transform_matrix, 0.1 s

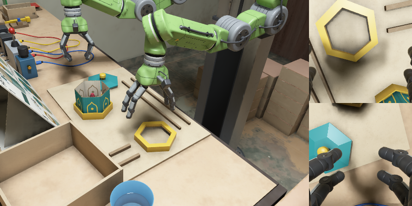R 595 -221 145, 5 16 -99, 94 -33 -1, 48, tips 18 -32 147, 18 32 147, -18 32 147, -18 -32 146. L 550 171 123, 9 4 -100, 97 -22 8, 126, tips 18 72 147, 18 -74 146, -18 -74 146, -18 74 146. Base. Camera 985 700 634, -53 -61 -58, -78 62 7
right matrix: 0.327 0.944 0.051 0.595 0.929 -0.331 0.164 -0.221 0.171 -0.006 -0.985 0.145; gripper: 0.048; thumb: 0.018 -0.032 0.147; index: 0.018 0.032 0.147; middle: -0.018 0.032 0.147; ring: -0.018 -0.032 0.146
left matrix: 0.218 0.972 0.089 0.550 0.974 -0.223 0.042 0.171 0.061 0.077 -0.995 0.123; gripper: 0.126; thumb: 0.018 0.072 0.147; index: 0.018 -0.074 0.146; middle: -0.018 -0.074 0.146; ring: -0.018 0.074 0.146
base: 0.000 0.000 0.000

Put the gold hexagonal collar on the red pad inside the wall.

right matrix: 0.327 0.944 0.051 0.595 0.930 -0.331 0.163 -0.221 0.171 -0.006 -0.985 0.144
left matrix: 0.048 0.999 0.019 0.538 0.999 -0.048 0.013 0.198 0.014 0.018 -1.000 0.088; thumb: 0.018 0.074 0.146
